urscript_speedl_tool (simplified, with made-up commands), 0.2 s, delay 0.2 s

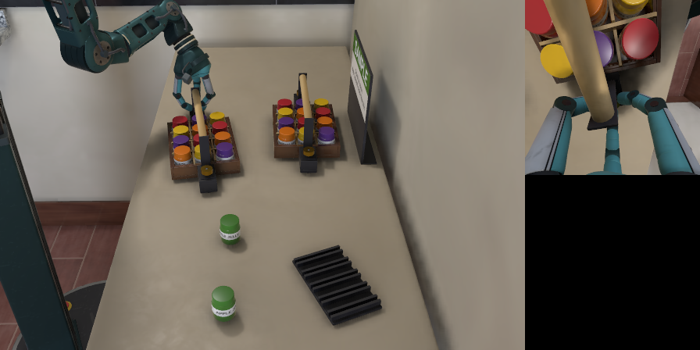R -185 732 1333, 0 100 0, -85 0 53, 18, tips 0 -19 152, 15 8 152, -14 8 151. Base. Camera 1632, 0 59 81, 100 1 0

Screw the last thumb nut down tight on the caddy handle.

speedl(in_tool([0.000, 0.000, 0.000, 0.00, 0.00, 0.00]), a=5)
rq_move(254)
set_thumb([0.000, -0.142, 0.082])
set_index([0.152, 0.097, 0.125])
set_middle([-0.147, 0.095, 0.125])
set_base([0.000, 0.000, 0.00])
